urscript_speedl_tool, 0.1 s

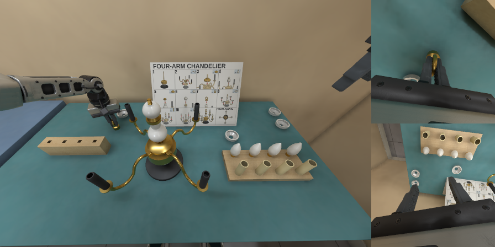R 351 119 244, 8 98 20, -94 14 -32, 64. L -351 439 428, 0 100 0, -93 0 -37, 8. Base. Head 0 46. Camera 475, 0 72 70, 100 0 0

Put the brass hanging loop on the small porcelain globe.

speedl(in_tool([0.000, 0.000, 0.000, 0.00, 0.00, 0.00]), a=5) # right
rq_move(106) # right
speedl(in_tool([0.006, -0.002, -0.115, -0.01, 0.01, -0.04]), a=5) # left
rq_move(255) # left
set_base([0.000, 0.000, 0.00])
set_head([0.00, 0.00])
